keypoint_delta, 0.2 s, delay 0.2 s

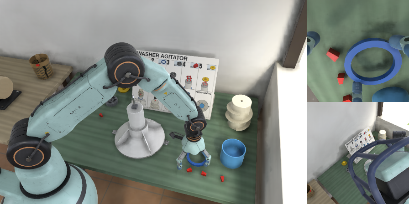R 101 945 625, 0 100 -1, 83 0 55, 107, tips 0 -68 147, 51 29 146, -51 28 146. Base. Camera 976, -5 69 72, 100 7 0

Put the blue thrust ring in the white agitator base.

R467416520503501526496500477t500501500i490498500m510499500 B500500500
